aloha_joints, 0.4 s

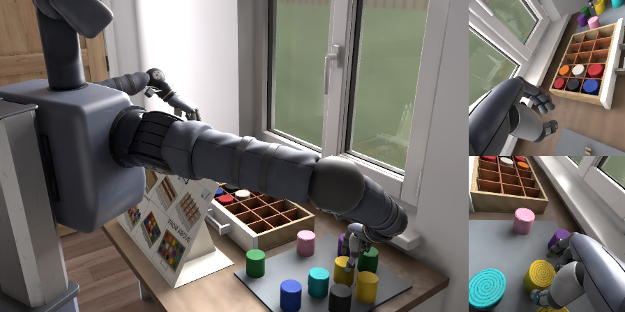R joints 49 87 -85 81 147 -39 -65, 420 -501 76, -10 24 -97, 91 42 2, 40, tips 15 9 124, 15 85 125, 7 43 74, -10 40 66, -21 39 60. L joints 77 35 -70 64 106 -67 -50, 654 158 243, 3 -9 -100, -31 95 -9, 16, tips 15 -31 125, 24 -62 125, 7 -63 125, -10 -40 66, -21 -39 60. Torso joints 721. Camera -529 -745 753, 79 48 -38, 51 -86 -2
[1.335, 0.610, -1.224, 1.118, 1.854, -1.168, -0.881, 0.16, 0.015, -0.031, 0.125, 0.024, -0.062, 0.125, 0.007, -0.063, 0.125, -0.010, -0.040, 0.066, -0.021, -0.039, 0.060, 0.856, 1.513, -1.476, 1.408, 2.557, -0.687, -1.134, 0.42, 0.015, 0.009, 0.124, 0.015, 0.085, 0.125, 0.007, 0.043, 0.074, -0.010, 0.040, 0.066, -0.021, 0.039, 0.060, 0.721]

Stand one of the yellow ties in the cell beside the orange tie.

[1.335, 0.610, -1.224, 1.117, 1.854, -1.168, -0.881, 0.16, 0.015, -0.032, 0.125, 0.024, -0.062, 0.125, 0.007, -0.064, 0.125, -0.010, -0.040, 0.066, -0.021, -0.039, 0.060, 0.849, 1.504, -1.477, 1.399, 2.566, -0.683, -1.146, 0.36, 0.015, 0.015, 0.124, 0.015, 0.080, 0.125, 0.007, 0.043, 0.074, -0.010, 0.041, 0.066, -0.022, 0.039, 0.060, 0.721]
